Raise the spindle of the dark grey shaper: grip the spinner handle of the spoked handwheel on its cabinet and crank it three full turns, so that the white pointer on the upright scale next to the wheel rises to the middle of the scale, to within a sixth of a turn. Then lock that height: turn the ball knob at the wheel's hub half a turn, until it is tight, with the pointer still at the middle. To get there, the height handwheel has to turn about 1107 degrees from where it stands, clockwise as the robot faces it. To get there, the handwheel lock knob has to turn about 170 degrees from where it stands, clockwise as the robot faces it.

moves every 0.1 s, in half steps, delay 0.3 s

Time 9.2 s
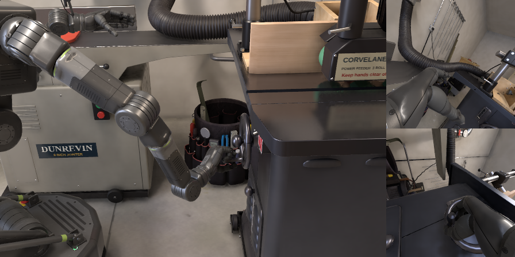C530 R529700546586535537498429571009t515530624i515565625m506543575r490540566l478539560e459630499 L435605619589532467459522412096t515512623i521394624m504394625r487393622l472396602e332652637

Rt500504500i501495500
Rt500500499i501494500
Rt500499500i501494500
Rt500501500i500496500
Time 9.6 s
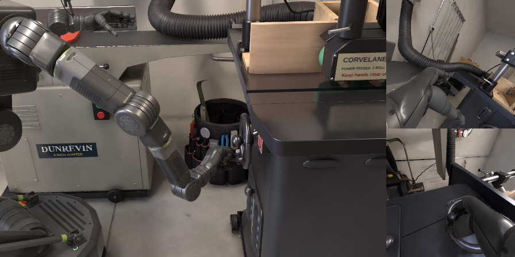C530 R529700546586535537498429571003t515533625i516559626m506543575r490540566l478539560e459630499 L435605619589532467459522412096t515512623i521394624m504394625r487393622l472396602e332652637

Rt501510498i501492497m500500498r500500499l501500499
Rt501516495i502488494m500500497r500500497l501500497
Rm500500497
R498496500t501516495i502487495m500500497r500500497l501500497
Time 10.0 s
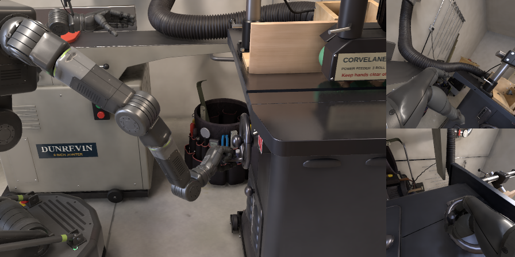C530 R529700546586535537498429571002t515533625i516556626m506543575r490540566l478539560e459630499 L435605619589532467459522412096t515512623i521394624m504394625r487393622l472396602e332652637

Rt501517494i503485494m500500497r500500497l501501497
Rt501520493i503482492m500500497
R498496500t502522491i504479490m500500497r500500497l500500498
Rt502525490i502478489m500500497r500501497l500500498
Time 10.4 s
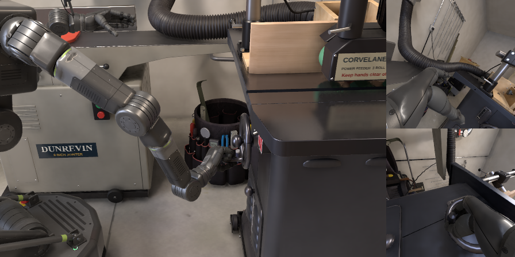C530 R529700546586535537498429571000t515536624i517553625m506544570r490540562l479539556e459630499 L435605619589532467459522412096t515512623i521394624m504394625r487393622l472396602e332652637

Rt503527488i502477488m500500497l500500498
Rm500500497r500501498l500501498
R496496498i504479489r500501498l500501498
Rm500500497
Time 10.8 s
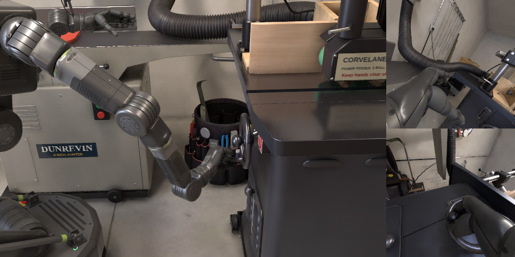C530 R529701546586536538498429571000t515538624i517550624m506544566r490541558l479540553e459630500 L435605619589532467459522412096t515512623i521394624m504394625r487393622l472396602e332652637

R496496498
Rm501500497r499501499l500501499
R498496498
R498498498
hold
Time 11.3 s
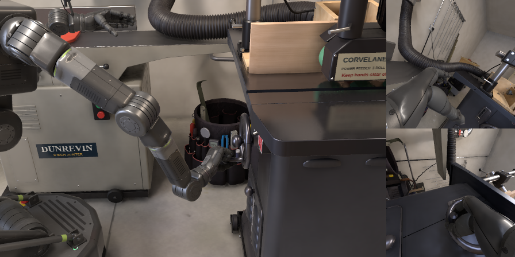C530 R529701546585536538498429571000t515538624i517550624m506545563r490542556l478541551e459630500 L435605619589532467459522412096t515512623i521394624m504394625r487393622l472396602e332652637

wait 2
Rm500499504r500497502l501498502
Rm500499505
Rm500500506
Ri504479489m500500506r500498501l502498502
hold
Ri504481491m501500506
hold
